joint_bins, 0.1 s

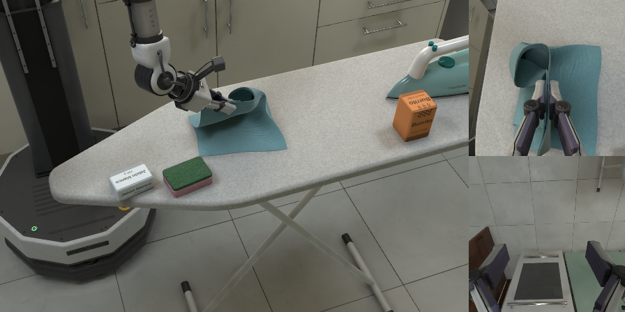R joints 121 0 69 0 -53 0, 680 -248 1124, 0 0 -100, 0 100 0, 96. L joints 103 -1 85 -68 -52 -37, 554 402 958, -9 74 -67, 98 -5 -19, 3. Torso joints 828. Camera 1565 68 1917, -65 22 -73, 33 94 0

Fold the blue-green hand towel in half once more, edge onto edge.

128 128 128 128 128 128 255 125 128 123 130 123 121 1 128
